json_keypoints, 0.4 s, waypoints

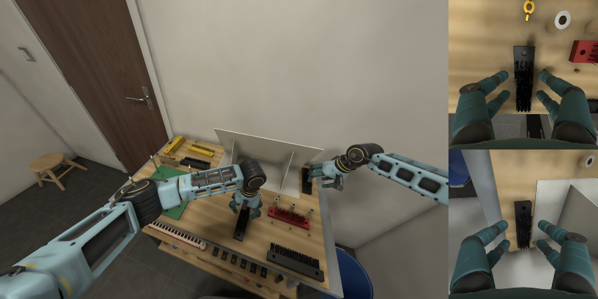R 569 -372 98, 27 16 -95, 25 94 23, 46, tips 19 -31 131, 19 31 131, -19 31 131, -19 -31 131. L 425 -55 64, 0 1 -100, -27 -96 -1, 46, tips 19 31 131, 19 -31 131, -19 -31 131, -19 31 131. Base. Head 4 41. Camera 138 4 627, 75 5 -66, 7 -100 0
{"right": {"points": [535.6, -390.9, 212.1, 560.3, -403.1, 90.8, 576.7, -341.2, 105.7], "thumb": [18.6, -31.2, 131.1], "index": [18.6, 30.8, 130.9], "middle": [-18.6, 30.8, 131.0], "ring": [-18.6, -30.8, 131.0]}, "left": {"points": [425.0, -55.8, 184.4, 416.2, -86.7, 64.2, 434.2, -23.7, 64.5], "thumb": [18.6, 31.0, 131.2], "index": [18.6, -30.8, 130.9], "middle": [-18.6, -30.8, 130.9], "ring": [-18.6, 30.7, 130.9]}, "base": [0.0, 0.0, 0.000], "head": [0.072, 0.721]}

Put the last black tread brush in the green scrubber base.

{"right": {"points": [535.6, -391.1, 212.1, 560.3, -403.3, 90.8, 576.7, -341.3, 105.7], "thumb": [18.6, -31.2, 130.3], "index": [18.6, 30.9, 131.5], "middle": [-18.6, 30.9, 131.5], "ring": [-18.6, -30.9, 131.5]}, "left": {"points": [424.0, -55.9, 174.9, 415.3, -87.1, 54.7, 433.5, -23.7, 55.0], "thumb": [18.6, 30.7, 130.9], "index": [18.6, -30.5, 131.1], "middle": [-18.6, -30.5, 131.1], "ring": [-18.6, 30.4, 131.1]}}
